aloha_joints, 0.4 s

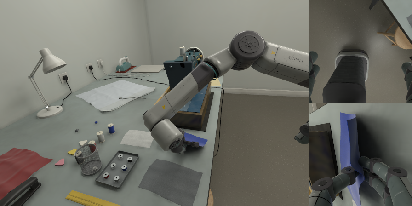R joints -36 138 17 72 -75 95 143, 549 -564 803, -51 -50 -70, 50 50 -71, 0, tips 0 -5 146, 12 4 147, -12 3 147. L joints 136 2 -75 77 115 -110 173, 557 -96 1106, 0 0 -100, 0 -100 0, 126, tips 0 75 145, 12 -74 147, -12 -74 147. Torso joints 105. Camera 839 -58 1290, -31 -84 -44, -92 39 -11
[2.380, 0.034, -1.315, 1.351, 1.999, -1.911, 3.025, 1.00, 0.000, 0.075, 0.145, 0.012, -0.074, 0.147, -0.012, -0.074, 0.147, -0.620, 2.404, 0.300, 1.259, -1.312, 1.654, 2.488, 0.00, 0.000, -0.005, 0.146, 0.012, 0.004, 0.147, -0.012, 0.003, 0.147, 0.105]

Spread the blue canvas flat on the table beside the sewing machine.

[2.378, 0.034, -1.315, 1.352, 1.999, -1.910, 3.025, 1.00, 0.000, 0.075, 0.145, 0.012, -0.074, 0.147, -0.012, -0.074, 0.147, -0.696, 2.419, 0.347, 1.217, -1.311, 1.641, 2.502, 0.00, 0.000, 0.012, 0.136, 0.012, -0.007, 0.141, -0.012, -0.012, 0.139, 0.105]
